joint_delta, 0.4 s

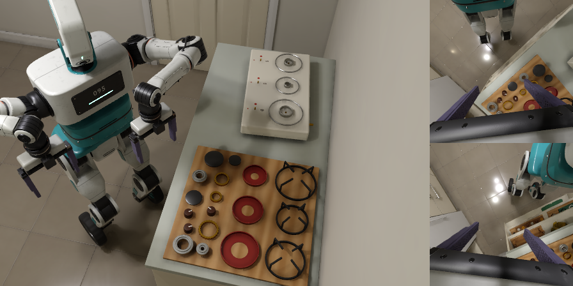R joints -6 130 30 117 -45 89 -141, 330 -292 283, 0 0 -100, 0 100 0, 128. L joints 117 13 -89 80 -65 102 -110, 440 22 281, 0 0 -100, 0 100 0, 128. Torso joints 355. Base. Camera 1206 -417 1452, -44 41 -80, 67 74 0

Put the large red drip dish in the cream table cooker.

R504499500503501501502500 L501502501505501499503500 B597492407
